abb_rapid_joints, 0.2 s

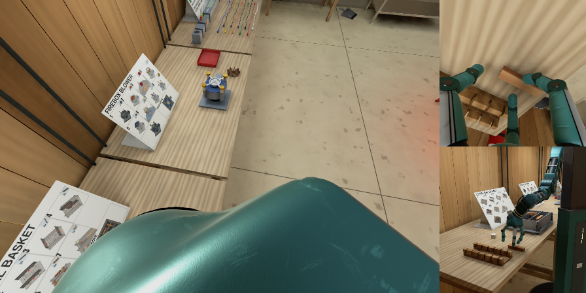R joints -122 27 58 -42 -79 -85, -112 447 43, -5 12 -99, -81 -59 -3, 66, tips 0 -65 152, 25 15 153, -25 14 153. Torso joints 837. Base. Camera 81 -45 856, 38 -35 -86, -67 -74 0
MoveAbsJ [-122.3,27.3,58.4,-42.1,-78.7,-85.5], vmax, fine, tool0;
g_MoveTo 65.6;
Set_thumb [0.0,-65.4,152.3];
Set_index [25.4,14.7,152.7];
Set_middle [-24.7,14.3,153.0];
Set_torso [837.0];
Set_base [0.0,0.0,0.0];

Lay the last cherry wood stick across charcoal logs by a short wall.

MoveAbsJ [-125.0,27.4,58.7,-43.7,-80.9,-83.0], vmax, fine, tool0;
g_MoveTo 65.8;
Set_thumb [0.0,-65.3,152.0];
Set_index [26.1,14.3,153.2];
Set_middle [-25.3,14.0,152.9];
